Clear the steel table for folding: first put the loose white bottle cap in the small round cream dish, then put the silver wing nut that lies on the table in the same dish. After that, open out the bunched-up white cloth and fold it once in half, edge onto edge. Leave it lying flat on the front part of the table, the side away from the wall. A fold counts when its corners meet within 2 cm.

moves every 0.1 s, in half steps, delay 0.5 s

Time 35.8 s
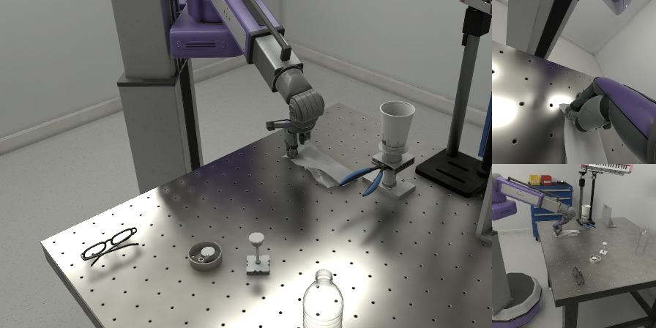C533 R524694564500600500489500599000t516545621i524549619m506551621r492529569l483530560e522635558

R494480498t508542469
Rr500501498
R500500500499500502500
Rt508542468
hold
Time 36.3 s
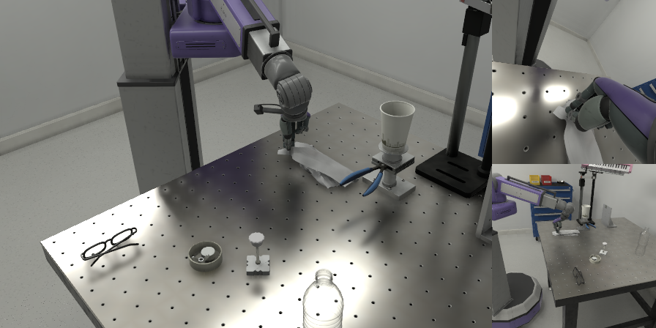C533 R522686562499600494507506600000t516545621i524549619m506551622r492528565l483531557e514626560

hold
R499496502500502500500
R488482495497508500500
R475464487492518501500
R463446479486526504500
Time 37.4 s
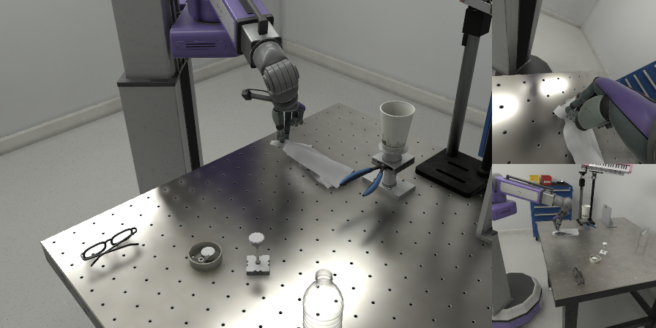C533 R517677559497599487524513596000t516546621i524549619m506551622r492529564l483531557e508618561

R427492457492536506500
R427502457492532506500
R428514458492530506500
R427522460494528508500i492479488
R427524460494526508500
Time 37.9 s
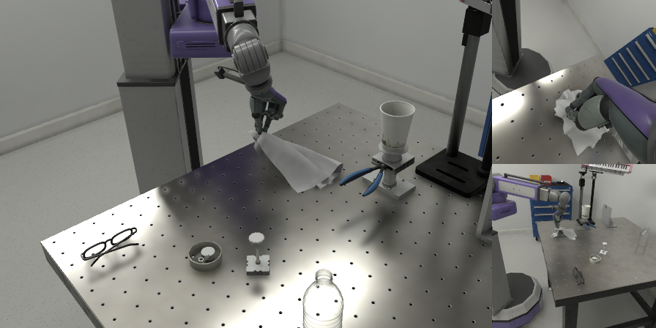C533 R502666551488597480550524583000t516546621i524549619m506551622r492529564l483531557e493608561

R427526460494522508500
R427530462494520508500
R429532464492518509500
R432530466492516509500
R445526472494512508500
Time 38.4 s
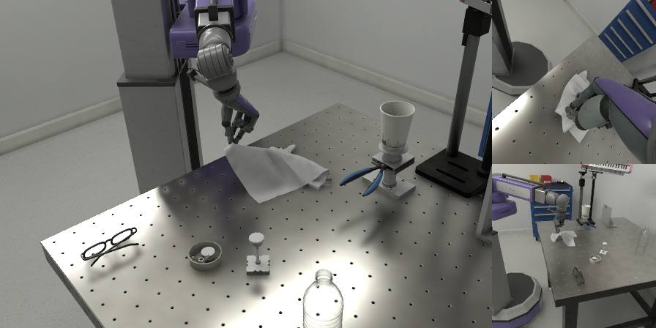C533 R486667542479595479568530567000t516546621i524549619m506551622r492529564l483531557e478608555

R457520480495508506500
R478510489
hold
hold
hold
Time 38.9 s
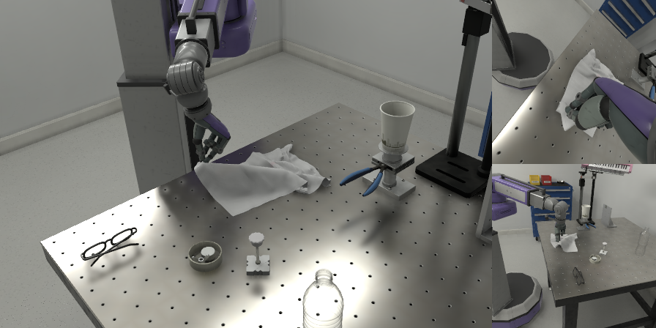C533 R466675532468593479577538551000t516547621i524549619m506551623r492529564l483531557e465614549

hold
hold
hold
hold
hold
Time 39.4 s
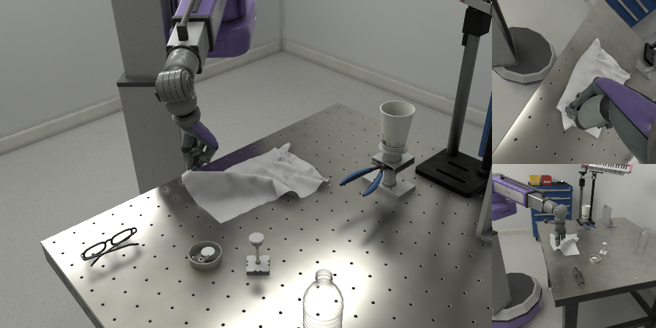C533 R460677529465591479578541548000t516547621i524549619m505551623r492529564l483531557e461616548

R484510494500506503500
R466522487500510503500
R450532482499514504500
R446536478497514503500
R449538480497512503500
R457536482499510502500
R466532487499508502500
R475528492499508502500
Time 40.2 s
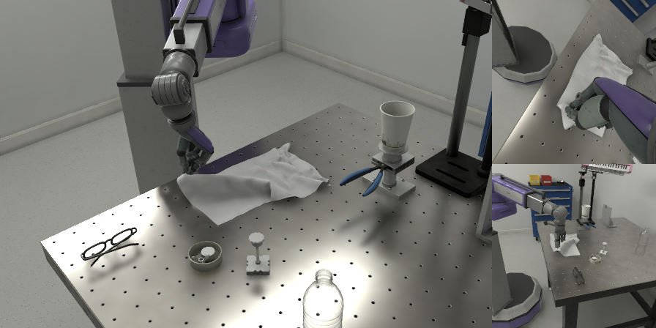C533 R456680527463591480579542545000t516548621i524549619m505552623r492529564l483531557e459617546

R485516496
hold
hold
hold
hold
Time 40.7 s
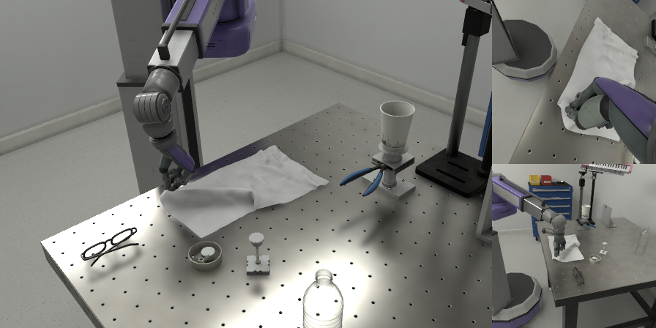C533 R445689523460590483582543537000t516548621i524549619m505552623r492529564l483531557e449625542

hold
R503498503
hold
hold
hold
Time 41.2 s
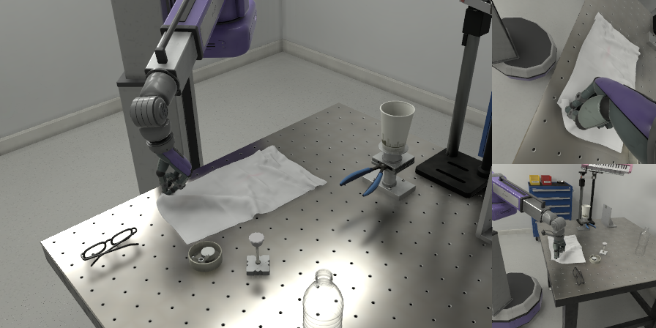C533 R443690523460590483583544535000t516548621i524549619m505552623r492529564l483531557e448627542

Rt507539470i492480489
Rt504528481i495488494m499485490r499500502l500500502
Rt500502496i499503500m500503497r499501507l500501509
Rt499481501i500515503m501515500r499500509l500500510
Rt498477502i500515503m501517501r499502510l499501511
Rt498476502i501513502m501516501
Rt499490501i499506501m500506501l499502504
Rt500499500m500500501r500501501l500501502
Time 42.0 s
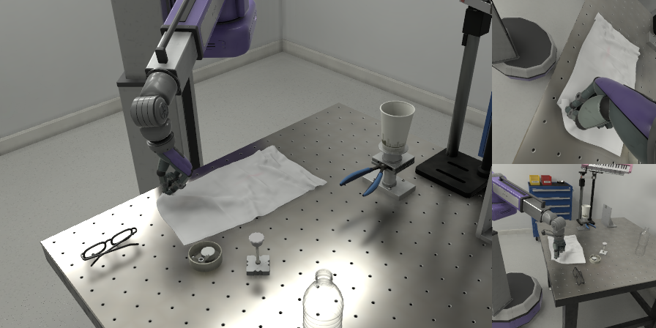C533 R443690523460590483583544535000t516548621i525550620m506552623r492529565l483531557e448627542

Rm500498500l500501502
hold
hold
R498474496502498494500i500501500
R498454490505496488500t500499500i500502500m500501500
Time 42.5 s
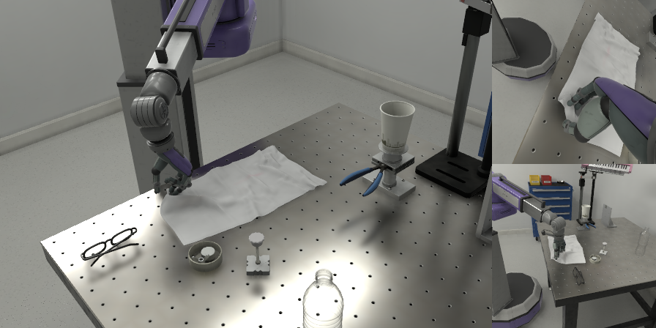C533 R443690523460590483583544535029t515524622i525567623m506570623r491531578l482532569e448627542

R502448476510492479500
R510462464515490473500m500501500
R514478452518488466500m500501500
R518490447518488466500t500499500
R518506450517488467500
R520516457516488472500
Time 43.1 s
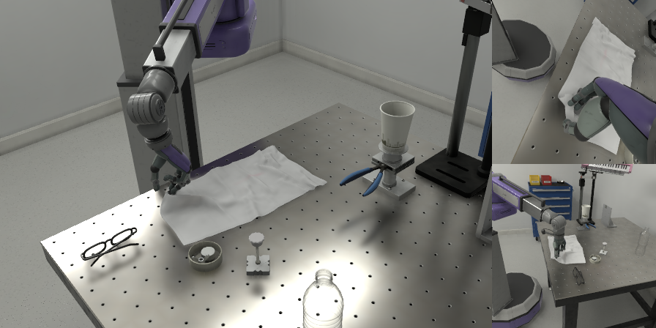C533 R443688522462591483583542536026t515527622i524568623m506568623r491532579l482532570e446623540

R519528469512490479500
R516530477509492486500
R512522489504496493500
R505510497
hold
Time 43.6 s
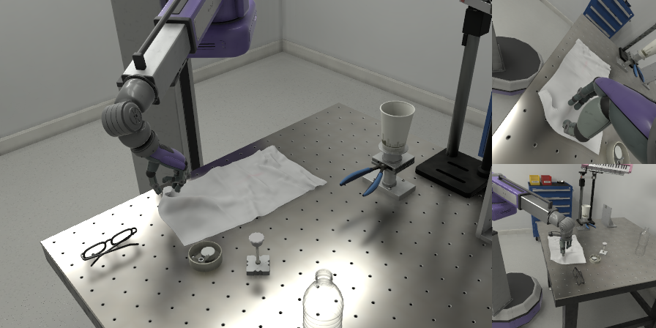C533 R447682512488599494586513549029t515525622i524570623m506570623r491532579l482532570e438623522

R502498501500500500500
hold
R502500501
R499504502
R499510502
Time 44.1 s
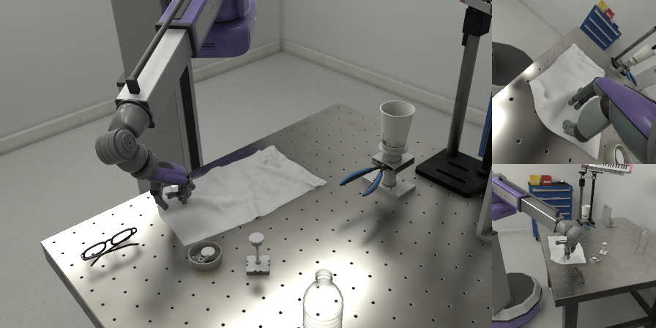C533 R450687507500600500584500554030t515525622i524570623m506570623r491532579l482532570e436631512

R499510502
R499510502
R497510500
R499512502
R499512502
R502510501
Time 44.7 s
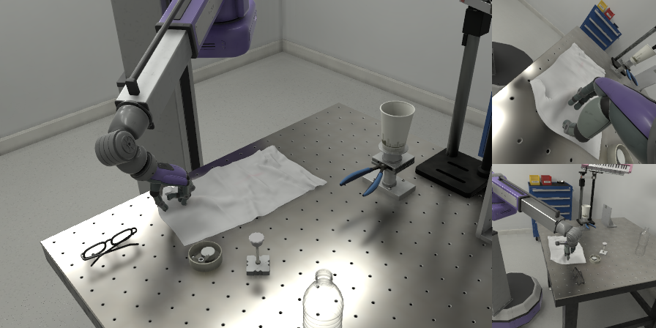C533 R450689507500600500584500554030t515525622i524570623m506570623r491532579l482532570e435632512

R502510501
R503512503
R502512501
R502510501
R502498501
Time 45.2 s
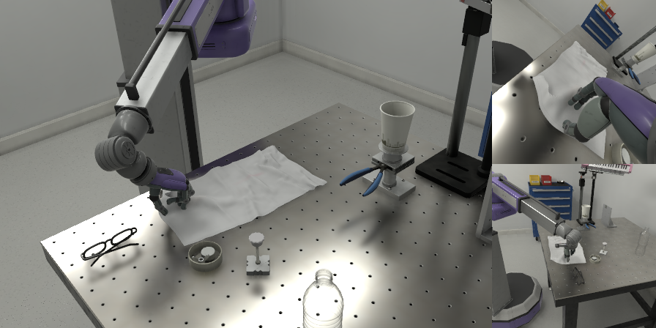C533 R449691507500600500584500554030t515525622i524570623m506570623r491532579l482532570e435635512

hold
hold
hold
hold
hold
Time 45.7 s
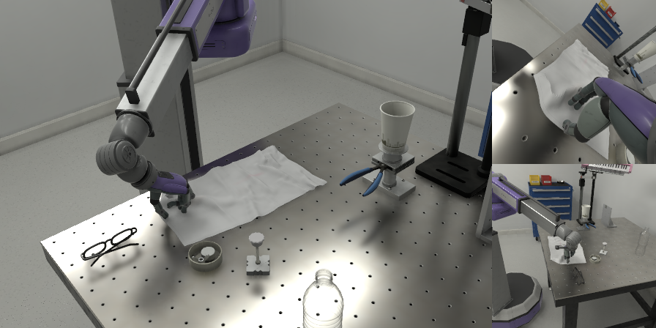C533 R449694507500600500584500554029t515525622i524570623m506570623r491532579l482532570e435637512

Rt500500501
Ri500497500
R502500501t500504500i500494500m500496500
R502502501t500506500i500493500
R502504501i500493499m500496500
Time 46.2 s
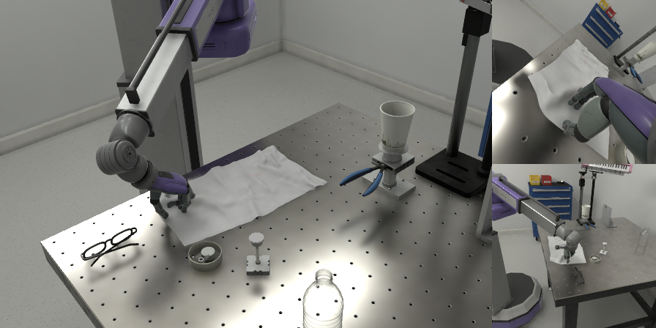C533 R449694507500600500584500554030t515525622i524570623m506570623r491532579l482532570e435637512

Rt500505500i500494499m500496500
Rt500504500m500496500
Rt500504500m500496500
Rt500504500i500496499m500496500
Rt500504500i500495499m500496500
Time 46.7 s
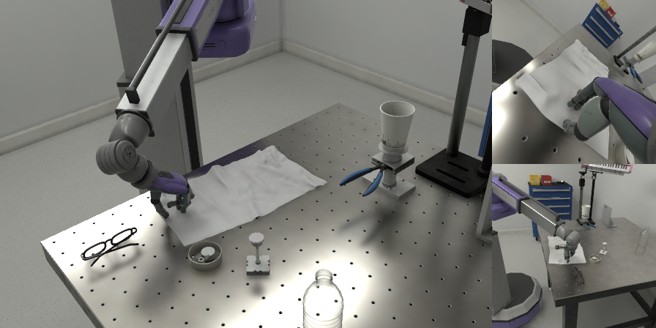C533 R449694507500600500584500554025t515527622i524566623m506568623r491532579l482532570e435637512

Rt500504500m500495500
R502504501t500504500i500496499m500495500
Rt500504500i500495498m500495500
Rt500504500m500496500
Ri500496499m500496501
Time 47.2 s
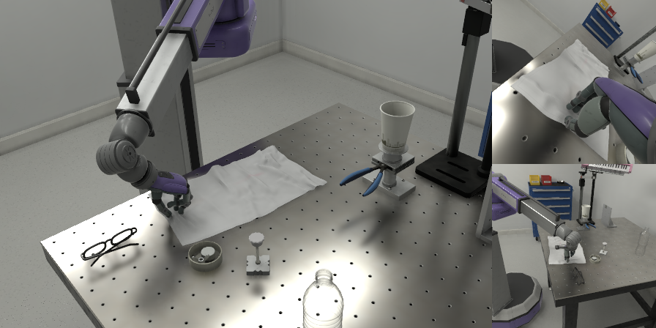C533 R449694507500600500584500554010t515534622i524558622m506562623r491532579l482532570e435637512

Rt501503500m500496500
Rt501504500m500495500
Rm500495500
Rt501505500
Rt500506499
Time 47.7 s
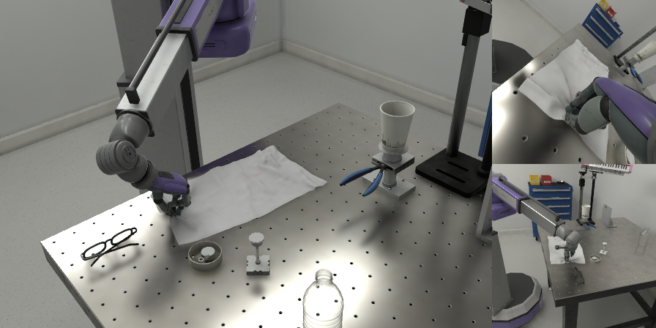C533 R449694507500600500584500554000t514540622i524551620m506555623r491532579l482532570e435637512

R500504500t500507499
Rt502516493i497494497m498491495r500499498l501500499
Rt505532481i494486493m497482489r500499496l501499496
R502504501t508544466i492480488m496474482l502499496
Rr500499496l502499496
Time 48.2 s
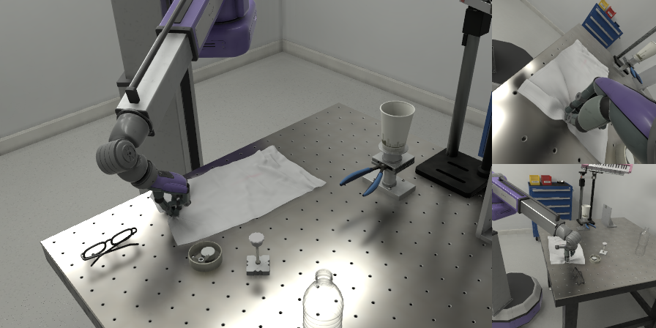C533 R450694507500600500584500554000t515541623i524549619m507550624r491532579l482532570e435637512

Ri492481489r500499496l502500496
Rr500499496l501499496
Rt508540469r500499496l501499496
Rr500499496l501499496
R505494504r500499496
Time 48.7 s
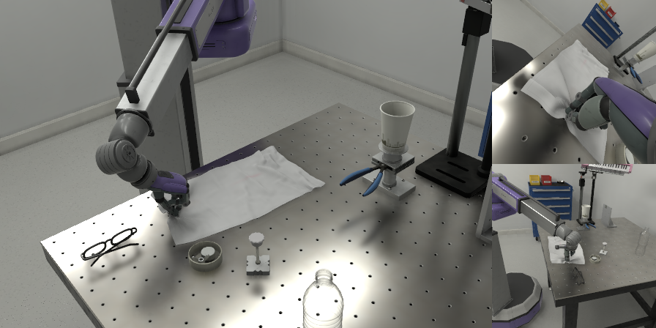C533 R449694507500600500584500554000t515546621i524547619m506549624r491531575l483531567e435637512

R514486509499500502500r500499496l500500498
R524476515497500503500r500499496l500501498
R532464521498500506500r500500496
R532460521498500506500r500500496l500501499
R526464519498500506500
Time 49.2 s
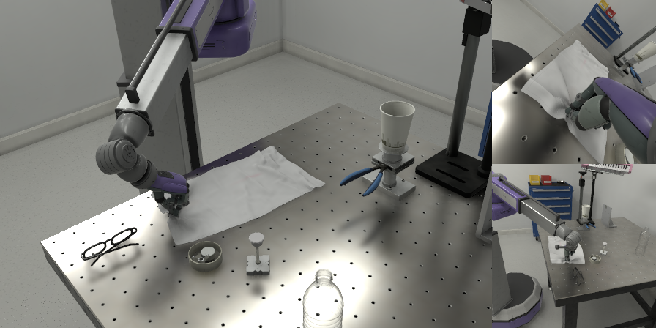C533 R449694507500600500584500554000t515546621i524547619m506549624r492529570l484530560e435637512

R520474514497500503500r500500497
R512486507
Rt500497501i500505502m500504500r500501502l500500505
R502498501r500501507l500500509
Ri501505501m500504500r500502509l500501510
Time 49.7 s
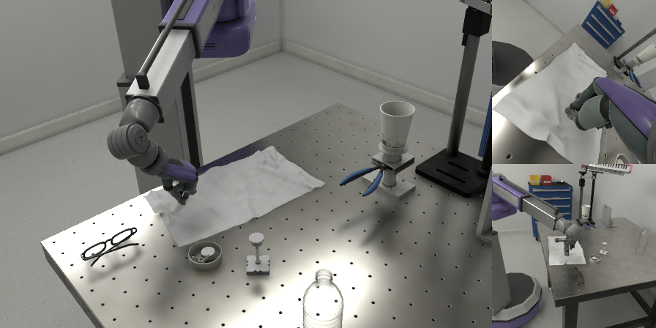C533 R455687510497600498584504554000t515547621i524547619m506547623r492529566l483531557e440631516

Rt501503498i501500500m499499499r499501507l500501508
Rt502512494i499495498m499494497r500499496l501500497
Rt501507497i499497499m499496499r500499496l502500496
Rt500501500i499500500m500499500r500499496
Rm501500500r500500497l501500500
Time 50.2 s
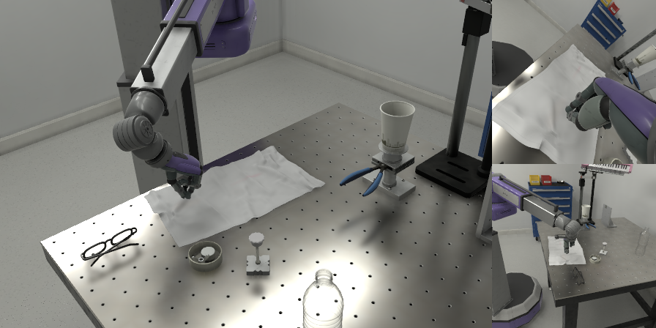C533 R457685511496600497584505554000t515544622i524551620m506551623r492529568l483531560e443627519

Rr500501499l500500502
Rm500500499r500501501l499500504
Rt500502499i500499499
Rr500500501
Rt500503498m500498499
R494502498501502498500t500501499m500499500
R479510488504504495500t500492501i501506502m500507501r499500502l500501502
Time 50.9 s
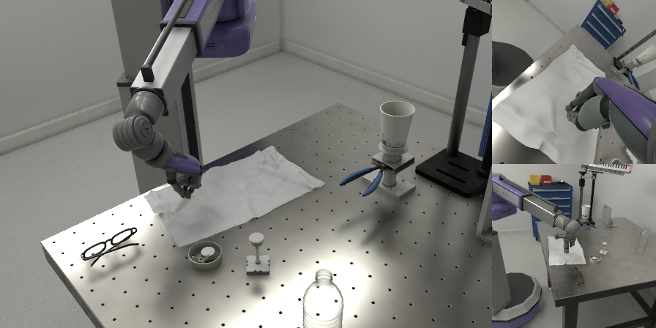C533 R457684511496600497584505554000t515545621i524552621m506551623r492530571l483531562e443627519

R470518480504506493500t500492501i500505502r499501503
R471522481502504494500t499487501i500510503m500511501l500501502
R480524486501504496500t500488500i500510501m501511499r500501503l500501502
R486522491t500488500i499511501m501511500l500501502
R491518495500500500500t500488500i499511500m501511499
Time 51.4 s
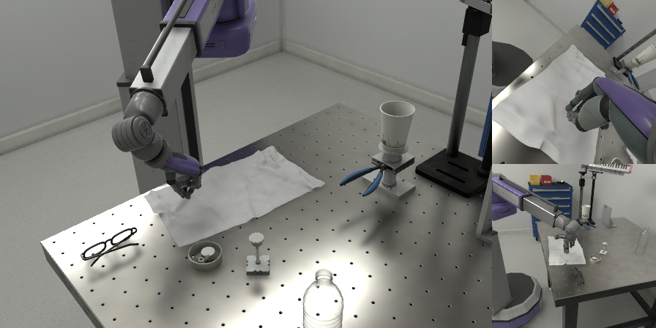C533 R456685511496600498584505553000t515545621i525553620m505551623r492530573l482531565e443628518

Ri499508500r500500501l500500503
R500502500
Rl500500501
Rl500500501
hold
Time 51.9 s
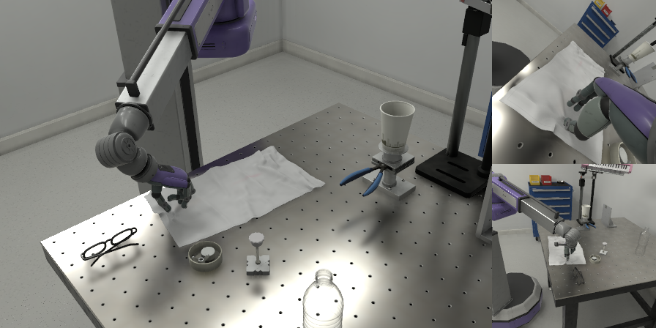C533 R450690507501600500586500550025t515528622i525568624m506568623r491531577l482533568e435634514

R503502503
R503506503
R502508501l501500500
R502508501
R502508501
R502508501
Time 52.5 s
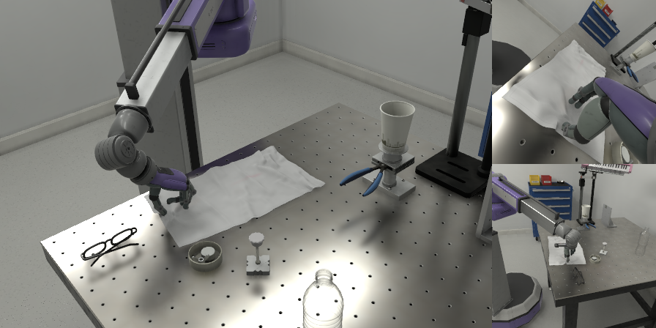C533 R450691507500600500586500551038t515521622i524574623m506574623r491531578l481532570e435635513

R502508501
R502508501
R502498501
hold
Rt501500501
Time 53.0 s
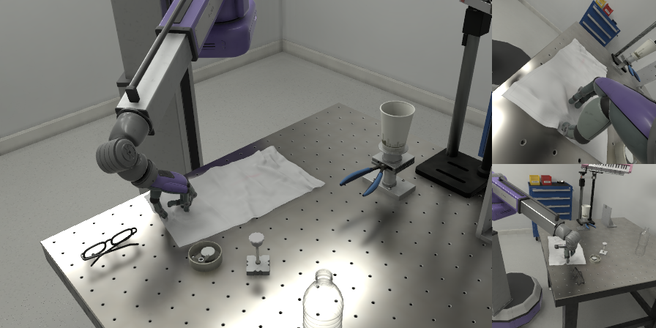C533 R450694507500600500586500551038t515521622i524574623m506574623r491531578l482532570e435637513

hold
hold
hold
hold
R502502501
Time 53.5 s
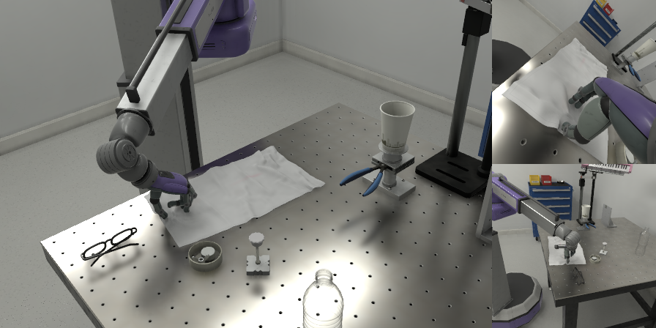C533 R450694507500600500586500551038t515521622i524574623m506574623r491531578l482532570e435637513

Rt500501500i500496500
R502504501t500505500i500492500m500497501
Ri500491500m500496501
Rt500505500i500491499m500495500
Rt500505500i500492499m500494500
Rt500504500i500494499m500494500
Rt500504500m500494500
R502506501t500504500i500496499m500494500
Rt500504500i500495499m500494500
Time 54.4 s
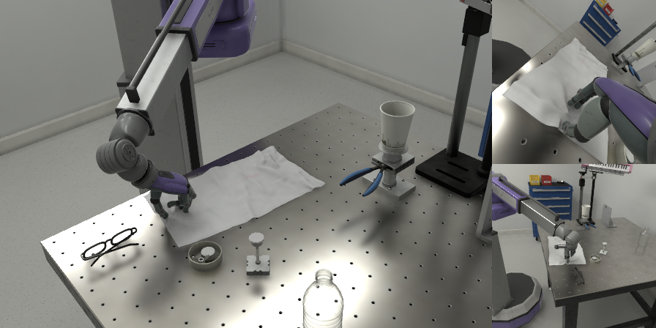C533 R450694507500600500586500551030t515524622i524567623m506572623r491531578l482532570e435637513

Rt501504500i500495499m500495500
R503504500t501504500i500496499m500495500
Rt501504500i500495498m500495500
Rt500504500i500495498m500495500
R502504501t500504501m500495500
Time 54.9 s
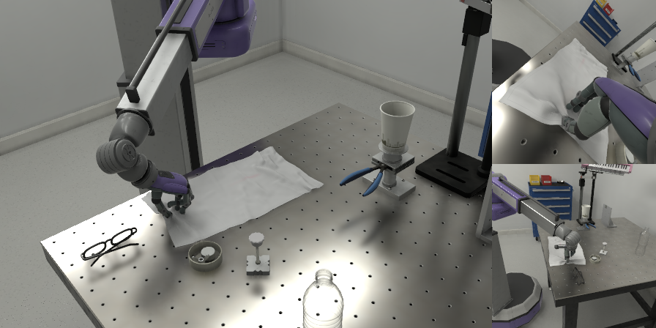C533 R450694507500600500586500551017t515529622i524559622m506564623r491531578l482532570e435637513

Rt500504500m500495500
R503506503t500504500m500495500
Ri499499500
R502506501t503521491i496491496m499490494r500499497l501500498
R502506501t506537479i493484492m498482488r500499496l501499496
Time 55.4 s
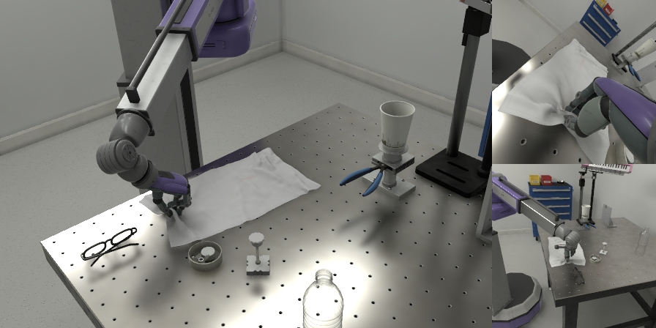C533 R450694507500600500586500551001t515535621i524550620m506554623r491531578l482532570e435637513

R502504501t508544469i492479488m496477484r500499496l502499496
Rm496478484r500499496l502499496
Rm497477484r500499496l502500496
Rt508543469r500499496l501499496
Rt508544469m497477484r500499496l501499496
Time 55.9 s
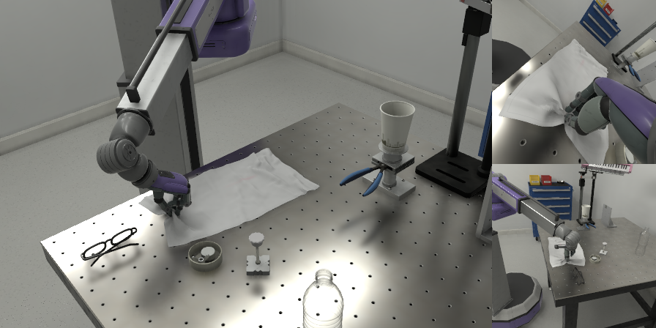C533 R450694507500600500586500551000t515537622i524549619m507549623r491531578l482532570e435637513

Rr500499496l500499496
Rr500499496
R502496501r500499496
R506486502r500500496l500501499
R510474506m497476484r500500496l500501499
